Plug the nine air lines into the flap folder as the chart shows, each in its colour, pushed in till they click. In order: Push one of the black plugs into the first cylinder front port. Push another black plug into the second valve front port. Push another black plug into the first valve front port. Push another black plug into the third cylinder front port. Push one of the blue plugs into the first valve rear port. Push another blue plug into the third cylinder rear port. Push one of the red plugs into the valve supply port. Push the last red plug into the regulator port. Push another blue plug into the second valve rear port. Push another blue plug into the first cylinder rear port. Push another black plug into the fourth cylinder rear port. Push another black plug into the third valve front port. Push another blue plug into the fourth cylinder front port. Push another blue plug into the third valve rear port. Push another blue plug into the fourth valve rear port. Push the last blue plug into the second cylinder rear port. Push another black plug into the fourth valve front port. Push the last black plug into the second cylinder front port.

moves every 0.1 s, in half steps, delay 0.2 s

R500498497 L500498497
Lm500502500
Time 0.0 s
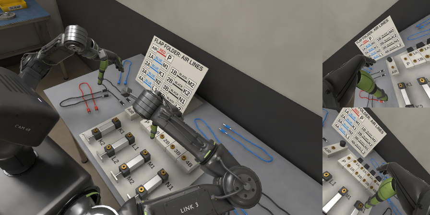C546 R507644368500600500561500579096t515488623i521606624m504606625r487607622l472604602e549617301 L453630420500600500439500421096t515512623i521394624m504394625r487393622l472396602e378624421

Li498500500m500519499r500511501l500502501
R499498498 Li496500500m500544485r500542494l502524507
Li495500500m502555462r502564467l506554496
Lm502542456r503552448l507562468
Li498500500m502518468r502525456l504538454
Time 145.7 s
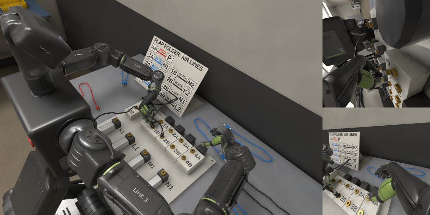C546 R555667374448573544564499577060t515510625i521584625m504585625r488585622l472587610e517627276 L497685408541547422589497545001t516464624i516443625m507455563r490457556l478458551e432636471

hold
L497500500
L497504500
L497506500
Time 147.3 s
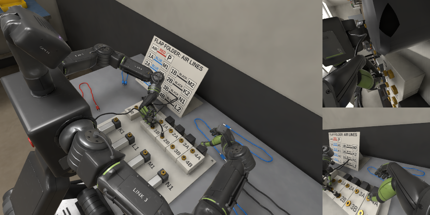C546 R555667374448573544564499577060t515510625i521584625m504585625r488585622l472587610e517627276 L497687408540549423589497545001t515464624i516443625m507455563r490457556l478458551e432637470

L498504499514498505500
L497506500509500504500
L497510500
L497516500
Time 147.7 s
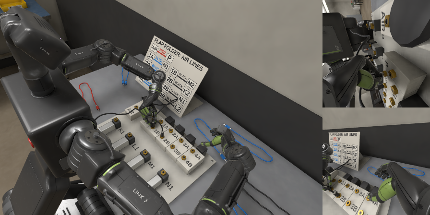C546 R555667373448573544564499577060t515510625i521584625m504585625r488585622l472587610e517628276 L497687408538559429589497545001t515464624i516443625m507455563r490457556l478458551e434632470

L497520500
L497522500
L497520500504500501500
hold
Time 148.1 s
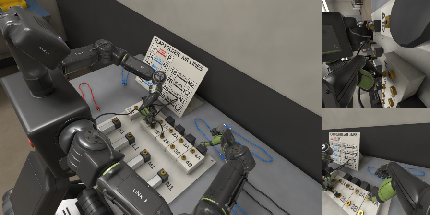C546 R555667374448573544564499577060t515510625i521584625m504585625r488585622l472587610e517628276 L497688408537560430589498545000t513464624i516442625m507455563r490457556l478458551e435632469

L498512499
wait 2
L498514499
L498516499
L498510499
L498504499
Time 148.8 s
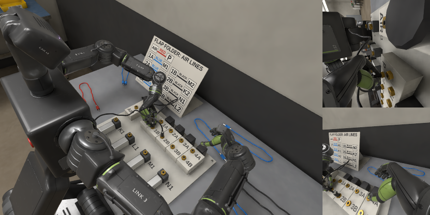C546 R555667374448573544564499577060t515510625i521584625m504585625r488585622l472587610e517628276 L497689408537561430589497545000t512464623i516442625m507455563r490457556l478458551e435632469

L498498499
L497494500
L497490500
L497488500
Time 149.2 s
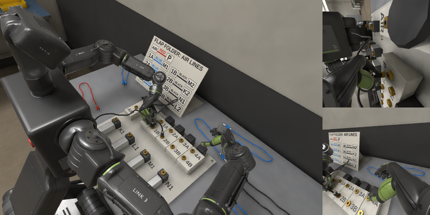C546 R555667374448573544564499577060t515510625i521584625m504585625r488585622l472587610e517628276 L497689408537562430589498545001t513464624i516443625m507455563r490457556l478458551e435632469

hold
L496490499
L496490499
hold
